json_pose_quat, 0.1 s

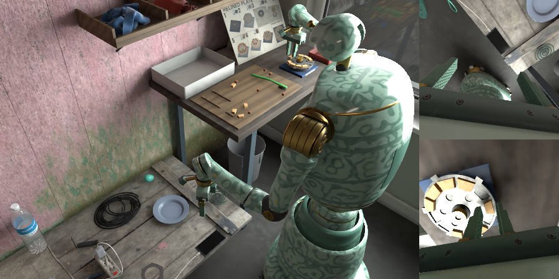R 534 -585 885, -1 0 -100, 99 -15 -1, 25. L 422 292 630, 0 0 -100, 47 -88 0, 110. Base. Camera -139 991 1746, 46 -60 -66, -80 -61 0
{"right": {"position": [0.534, -0.585, 0.885], "rotation": [0.002, -0.757, -0.654, 0.002], "gripper": 0.025}, "left": {"position": [0.422, 0.292, 0.630], "rotation": [0.001, -0.970, -0.242, 0.001], "gripper": 0.110}, "base": [0.000, 0.000, 0.000]}

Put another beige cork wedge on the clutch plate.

{"right": {"position": [0.542, -0.561, 0.905], "rotation": [0.002, -0.751, -0.660, 0.002], "gripper": 0.031}}
